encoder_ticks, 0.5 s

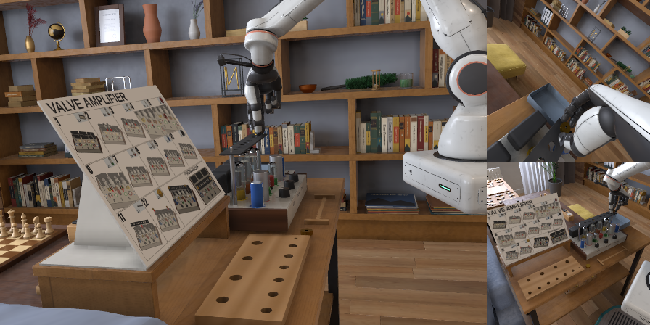R joints 32 18 105 -61 57 78, 503 -402 991, 0 0 -100, -10 -99 0, 21, tips 21 44 177, 34 88 178, 9 85 179, -14 57 94, -30 55 85. Torso joints 533. Base. Camera 699 1028 1178, -10 -98 -20, -99 12 -6
2407,2254,3247,1351,2699,2936,21,21,44,177,34,88,178,9,85,179,-14,57,94,-30,55,85,533,0,0,2048

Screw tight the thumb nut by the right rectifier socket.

2406,2255,3249,1348,2699,2939,1,24,74,166,31,72,173,8,71,172,-14,57,88,-29,57,80,533,0,0,2048
